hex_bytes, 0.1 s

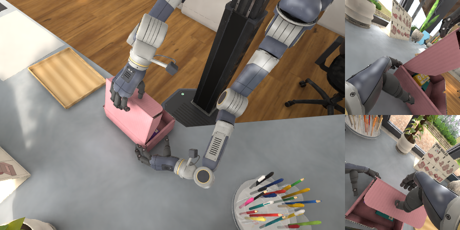R -64 576 386, 7 99 8, -67 11 -73, 44, tips 15 18 124, 21 76 126, 4 77 125, -13 77 122, -28 79 109. L 7 750 316, -36 34 87, 92 0 38, 96, tips 15 12 123, 21 -104 125, 4 -106 125, -12 -107 122, -28 -104 102. Base. Camera 1554, 10 86 51, 99 -11 0

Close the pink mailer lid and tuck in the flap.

7FB7B68217697FC7EE90A800800800800800800800800800800800800800800800800800800800800800000800800800800800800800800800800800800800800800800800800
